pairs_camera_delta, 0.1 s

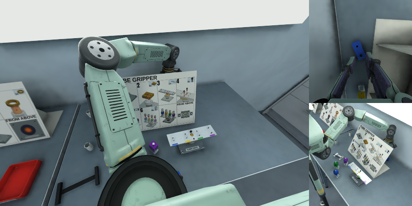R 81 -93 705, 0 67 74, 21 73 -65, 28. Base. Head -12 48. Camera 544, 0 -67 -74

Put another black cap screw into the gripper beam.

position x=-1 y=+3 z=+3 rotation rx=+0.1 ry=+0.1 rz=+0.0 | base forward=+0 left=+0 turn_left=+0.0 | head pan=-0.1 tilt=+0.0
